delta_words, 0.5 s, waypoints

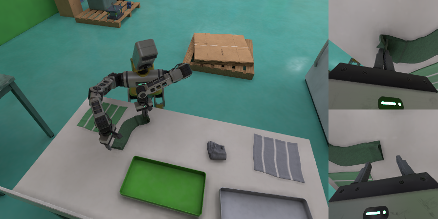R -307 930 593, 2 100 8, -22 8 -97, 70. L -133 968 841, 3 100 1, -93 4 -36, 5. Base. Camera 1822, 0 74 68, 100 0 0

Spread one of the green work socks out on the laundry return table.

R right 1 near 1 tipaway 0 L left 74 down 16 near 32 tipaway 4 tipright 11 close 4 B500500500
